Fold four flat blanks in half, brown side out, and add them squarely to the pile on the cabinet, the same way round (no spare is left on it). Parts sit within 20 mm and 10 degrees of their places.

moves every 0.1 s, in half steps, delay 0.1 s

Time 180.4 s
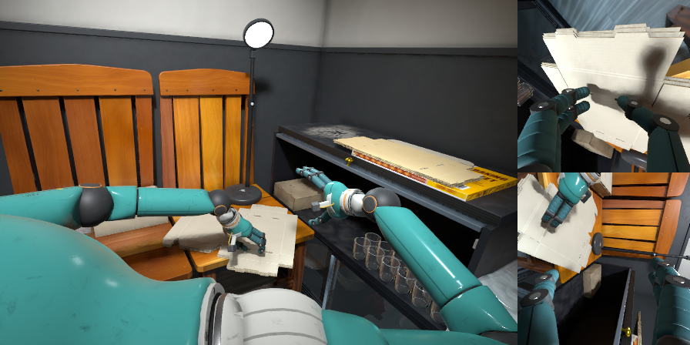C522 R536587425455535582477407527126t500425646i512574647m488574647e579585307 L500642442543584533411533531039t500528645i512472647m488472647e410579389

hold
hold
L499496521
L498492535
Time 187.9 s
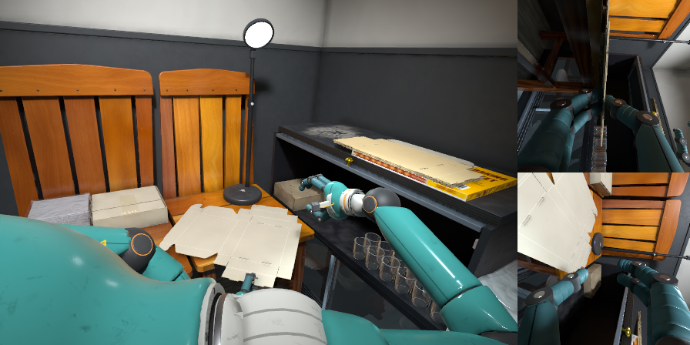C522 R536587425455535582477407527038t500471644i512526646m488526646e579585307 L501648413524499597499400500000t500506645i512494646m488494646e439592366

Rt500497501 L497474501492500465500e475502523
L494468504488500453500
L490464505488500446500
L483460505487500444500
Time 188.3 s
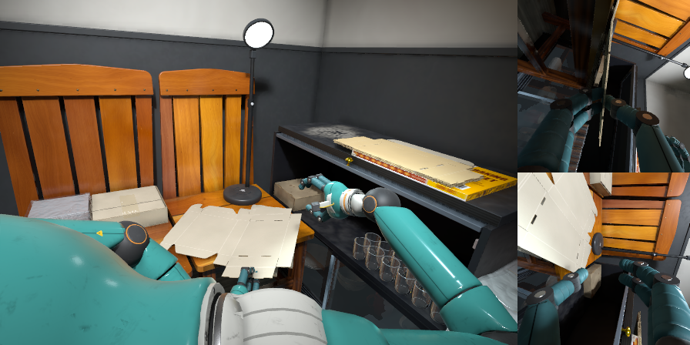C522 R536587425455535582477407527044t500468645i512530647m488530647e579585307 L500642413524500597470405507000t500506645i512494646m488493646e435591370

L479464505487500444500
L476464506489498445500
L472468507488500446500e464490527
L469470510486500446500e462490528
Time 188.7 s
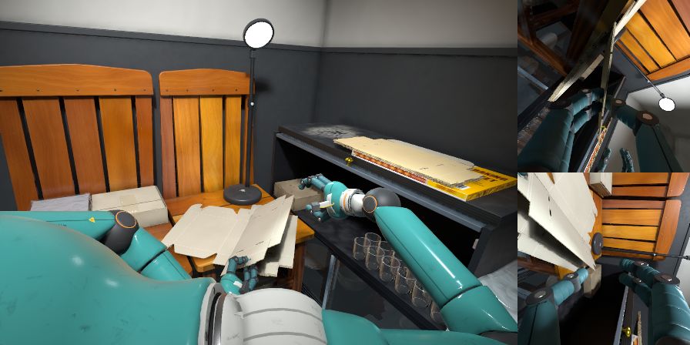C522 R536587425455535582477407527045t500468645i512530647m488530647e579585307 L495634414523499597433427515000t500506645i512494646m488493646e427588377

L468472512487500444500e457498524
L464478510489500445500e452504521
L460482509488500446500
L458488510486498446500
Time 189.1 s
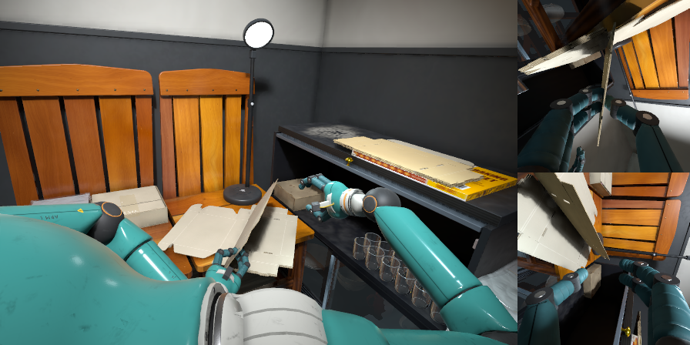C522 R536586425455535582477407527045t500468645i512530647m488530647e579585307 L488628416524499597410463522000t500506645i512494646m488493646e418587383

L458494510486498446500
L459498508486500446500e447516510
L459502508487500444500e449516506
L460506511489500445500
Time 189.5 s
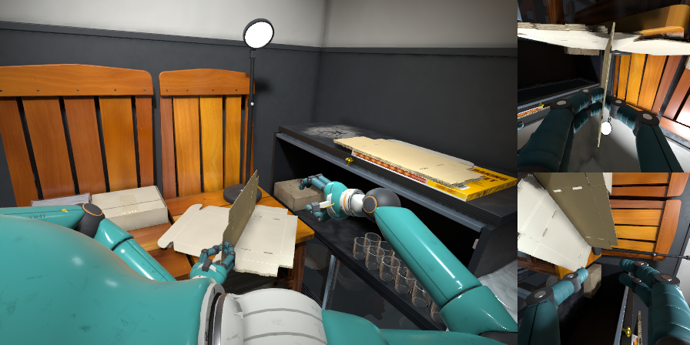C522 R536587425455535582477407527045t500468645i512530647m488530647e579585307 L478626418523500597403505523000t500506645i512494646m488493646e405590386

L459512513486500446500
L460518511486500446500
R494508504500498500500 L462522509486500446500e452526491
R481524510500494500500 L465524508488500446500e457524488
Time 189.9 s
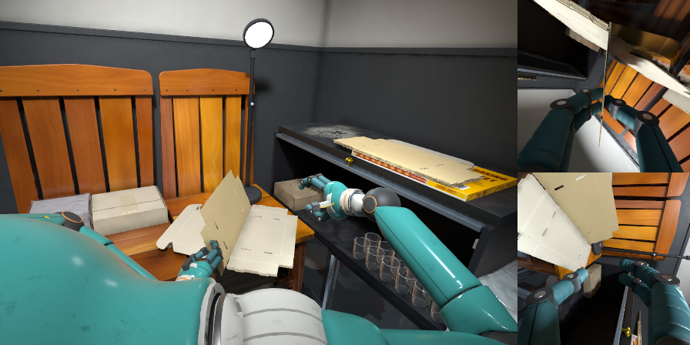C522 R536587425455535582477407527045t500468645i512530647m488530647e579585307 L469629421523500597414547520000t500506645i512494646m488493646e393596385

R470538517500492500500 L467528509486500446500e458528487
R463548520500490500500 L471532509486502446500e461528484
R457554523500488500500 L476524506485506448500e458520487
R455558524500486500500 L481508506480512450500e450504492
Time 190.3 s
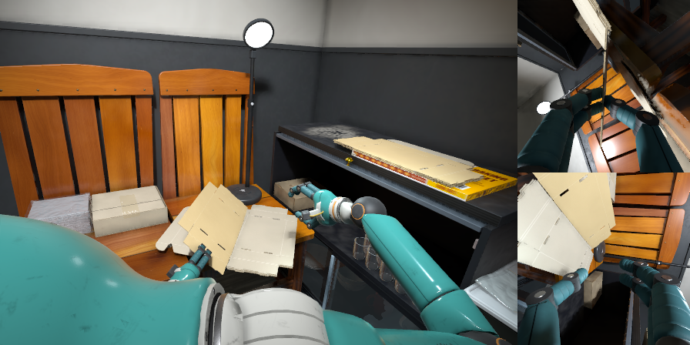C522 R529596429449535579475407525045t500468645i512530647m488530647e576591311 L462635423524500597441580514000t500506645i512494646m488494646e384602382

R454562526499486502500 L486500503478518451500e444492496
R454560526499488502500 L486496503478520451500e444488496
R453560523498488499500 L486498503478518451500e445490494
R453556523498488499500 L485496505479518452500e447492493
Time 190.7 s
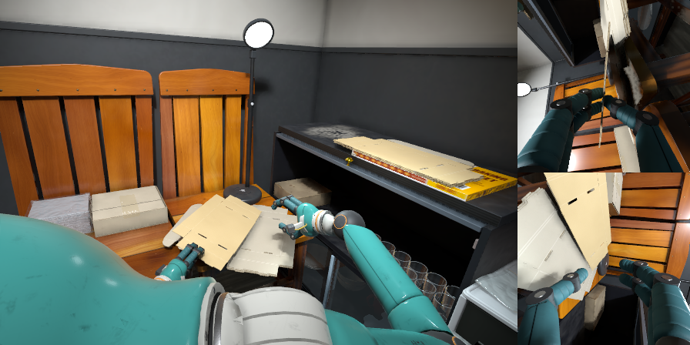C522 R518609435441535573473406523045t500468645i512530647m488530647e569600319 L459635423536505593476597504000t500506645i512494646m488493646e372601381

R455556524500488500500 L486496503479520452500e448492491
R455558524500488500500 L486496503478520451500e451492488
R458552521500488500500 L488496504480516456500e460494487
R468540516500490500500 L489500502485512465500e470498489
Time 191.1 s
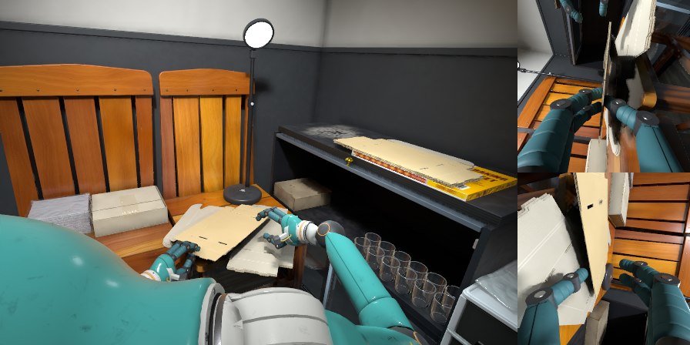C522 R508622440434535567471406521045t500468645i512530647m488530647e560607326 L456634424551503586512599489000t500506645i512494646m488493646e361599379

R479526509 L491500501491510478500
R492512505 L497500501495506490500
R499500502500500500500 L500498500
hold
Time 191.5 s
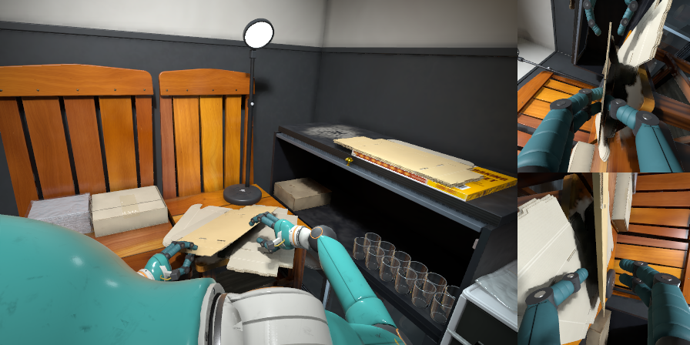C522 R504626441432535564471406520045t500468645i512530647m488530647e555610330 L455634424556501583526595482000t500506645i512494646m488493646e356599377

R500500500 L500500500
R491506507499500502500t500505500i500495500m500495500
R476516519497502508500
R469522527497504508500t500505500i500495500m500495500
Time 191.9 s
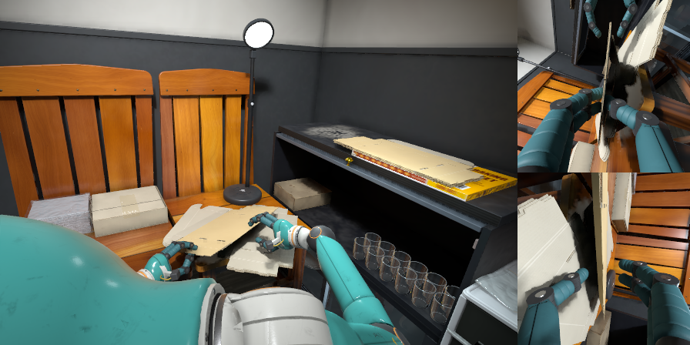C522 R503627443431534564472406520040t500471645i512528647m488528647e554611331 L455634424556501583525595482000t500506645i512494646m488493646e356599377

R471522526498504506500t500505500i500495500m500495500
R474516524499502504500t500505500i500495500m500495500
R476512523t500505500i500495500m500495500
R483508517t500505500i500495500m500495500
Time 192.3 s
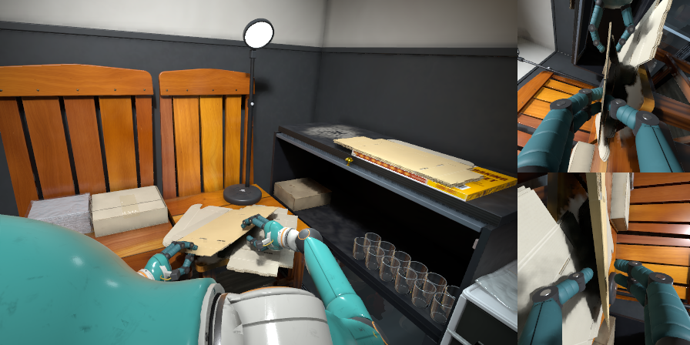C522 R496631448431532565476405522028t500477645i512522647m488522647e547613336 L455634424556501583525595482000t500506645i512494646m488493646e356599377

R493504508t500505500i500495500m500495500
Rt500505500i500495500m500495500
Rt500505500i500495500m500495500
Rt500505500i500495500m500495500
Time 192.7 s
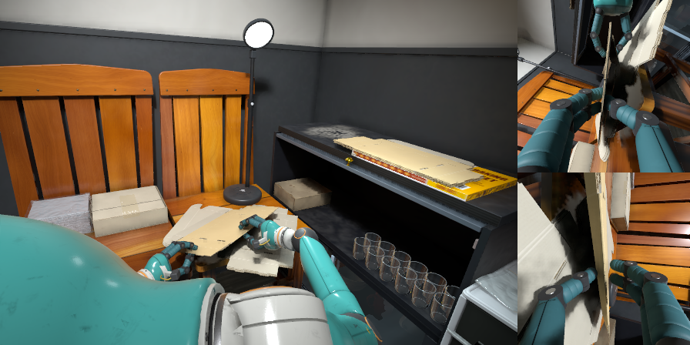C522 R495632450431532565476405522016t500483645i512516647m488516647e545613338 L455634424556501583525595482000t500506645i512494646m488493646e356599377

Rt500505500i500495500m500495500
Rt500505500i500495500m500495500
Rt500505500i500495500m500495500
Rt500504498i500497498m500497498
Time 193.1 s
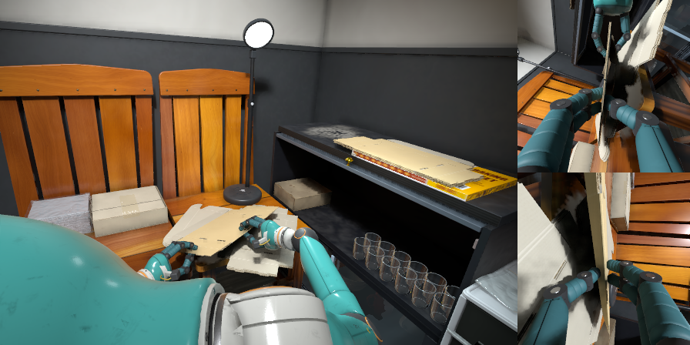C522 R495632450431533565476405522007t500487646i512511647m488511647e545613338 L455634424556501583525595482000t500506645i512494646m488493646e356599377

Rt500512493i500491495m500490495
Rt500520488i500485492m500485492
Rt500521488i500484492m500484492
Rt500519490i500486494m500486494
